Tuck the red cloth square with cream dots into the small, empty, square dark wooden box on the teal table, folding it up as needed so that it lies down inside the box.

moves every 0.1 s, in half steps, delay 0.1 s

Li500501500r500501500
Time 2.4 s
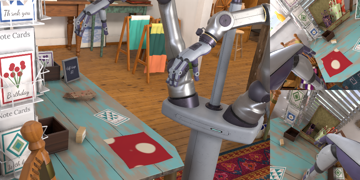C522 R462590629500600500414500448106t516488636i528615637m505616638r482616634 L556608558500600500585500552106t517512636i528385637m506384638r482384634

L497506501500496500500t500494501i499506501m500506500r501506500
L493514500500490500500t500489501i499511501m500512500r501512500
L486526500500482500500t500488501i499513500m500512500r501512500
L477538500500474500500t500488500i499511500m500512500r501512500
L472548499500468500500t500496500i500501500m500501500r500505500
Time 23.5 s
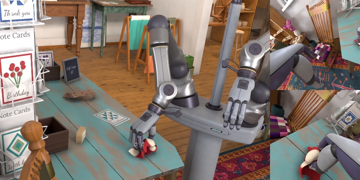C522 R524678546500600499426499432008t517525636i522550636m505550637r488553634 L600631534503600506536493593085t517499637i527398638m506397638r484397634

R466432498499506502500
R450426497498508503500
R437422496498510503500
R428422498498512503500
R423432499498510503500
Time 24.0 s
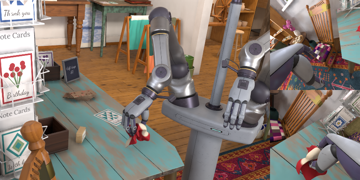C522 R512659546498600498422497437007t517526636i522550636m506551638r488553634 L600631534503600506536493593085t517499637i527398638m505397638r484397634

R415440501498510503500
R403448501498510503500
R400456498498508503500
R398462500500508504500
R404464499501508503500
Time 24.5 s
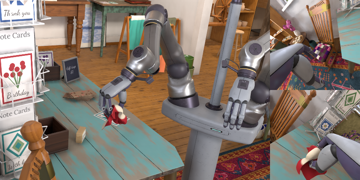C522 R486644546496600496417494445007t517527636i522550636m505551638r488553634 L600631534503600506536493593085t517499637i527398638m505397638r484397634

R403468496499506502500
R401470497498506503500
R402472495
R403474493498502503500
R404486494498496503500
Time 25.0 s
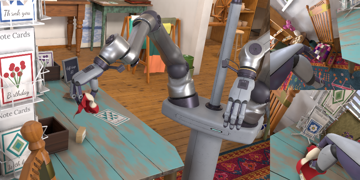C522 R456635544494600496414493449007t517527636i522550636m506551638r488553634 L600631534503600506536493593085t517499637i527398638m506397638r484397634

R402498498499490506500
R411506496499488506500
R418506496497488505500
R437506496497490505500
R453502499497494505500
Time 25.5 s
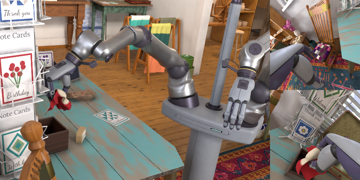C522 R435636544492599493420489441007t517527636i522550636m505551638r488553634 L600631534503600506536493593085t517499637i527398638m506397638r484397634

R472500499498496503500
R488500500
hold
hold
hold
